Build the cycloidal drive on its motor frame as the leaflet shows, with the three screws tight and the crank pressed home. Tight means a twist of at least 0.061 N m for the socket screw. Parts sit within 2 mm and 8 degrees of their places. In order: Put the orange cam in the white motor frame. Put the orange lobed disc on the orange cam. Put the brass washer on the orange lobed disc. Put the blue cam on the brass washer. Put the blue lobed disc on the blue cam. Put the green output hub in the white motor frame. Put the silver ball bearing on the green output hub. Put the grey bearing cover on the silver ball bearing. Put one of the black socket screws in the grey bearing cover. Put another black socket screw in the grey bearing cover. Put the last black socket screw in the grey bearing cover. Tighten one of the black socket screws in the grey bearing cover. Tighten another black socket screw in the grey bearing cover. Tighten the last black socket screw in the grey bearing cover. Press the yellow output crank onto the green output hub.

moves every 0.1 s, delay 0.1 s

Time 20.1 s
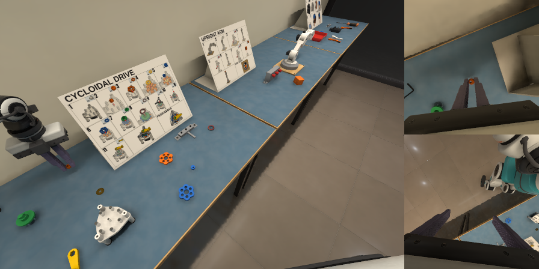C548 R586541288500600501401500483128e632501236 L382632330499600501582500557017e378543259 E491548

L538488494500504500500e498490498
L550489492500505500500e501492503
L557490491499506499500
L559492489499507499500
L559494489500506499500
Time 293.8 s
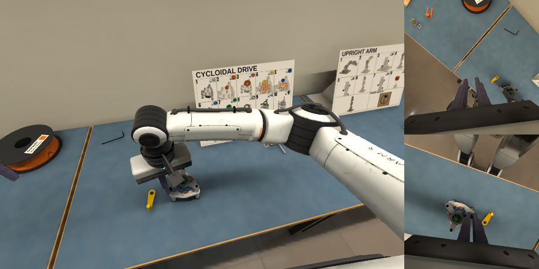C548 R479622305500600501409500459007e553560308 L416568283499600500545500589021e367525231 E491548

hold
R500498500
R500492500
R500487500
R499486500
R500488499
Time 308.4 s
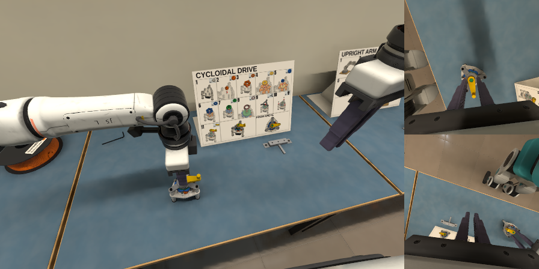C548 R569570307500600501409500459013e630528272 L487615312499600500489500599030e415542289 E491548

L499493501
hold
hold
hold
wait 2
L500493500500500500540
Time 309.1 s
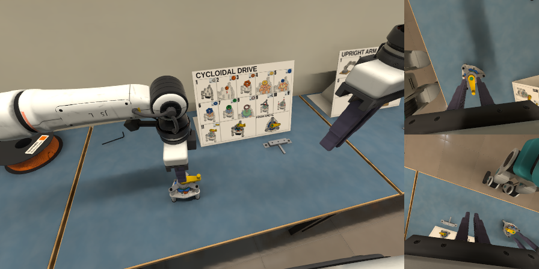C548 R569570307500600501409500459013e630528272 L487611312499600500489500599030e415540289 E491548

L496485499500500500540
L484477494500500500540
L470472488500500500540
L458470484500500500540
L451472481500500500540
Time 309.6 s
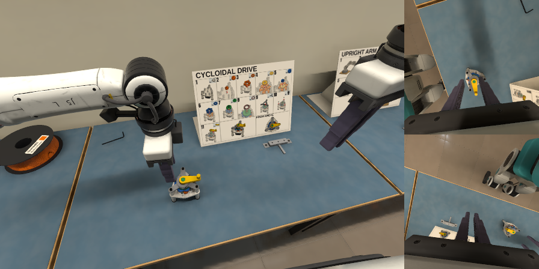C548 R569570307500600501409500459013e630528272 L480602310499600500489500599044e408535286 E491548

L448474479499500500534
L448475479
L449475479499500501500
L450474479
L450474479e468491455
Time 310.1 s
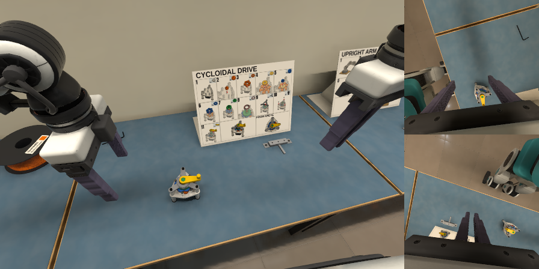C548 R569570307499600501409500459013e630528272 L451586298500600501489499599100e384530267 E491548

L449476480e472493453
L451477481e477496454
L454478482
L460481484
L467485487
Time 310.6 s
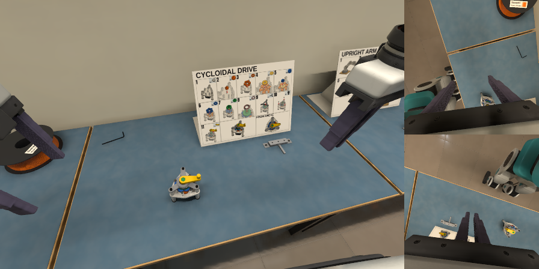C548 R569570307500600501409500459013e630528272 L425573287500600501489499599100e370527242 E491548

L477490491
L486493495
L493497498
hold
hold
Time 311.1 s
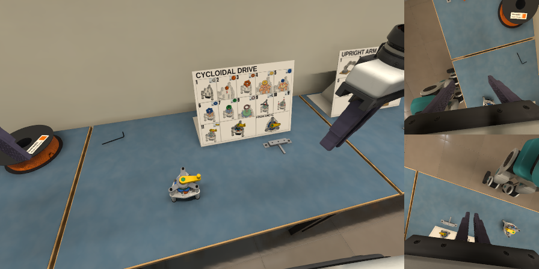C548 R569570307500600501409500459013e630528272 L416569284499600500489500599100e367528232 E491548

hold
hold
hold
hold
hold
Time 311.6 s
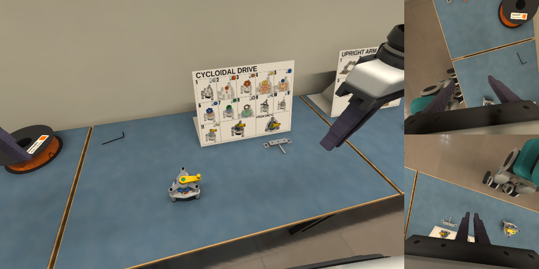C548 R569570307500600501409500459013e630528272 L416569284499600500489500599100e367528232 E491548

hold
hold
hold
hold
hold
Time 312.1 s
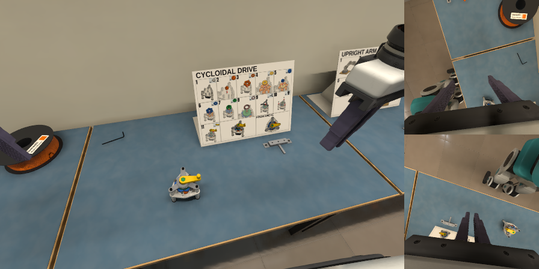C548 R569570307500600501409500459013e630528272 L416569284499600500489500599100e367528232 E491548

done
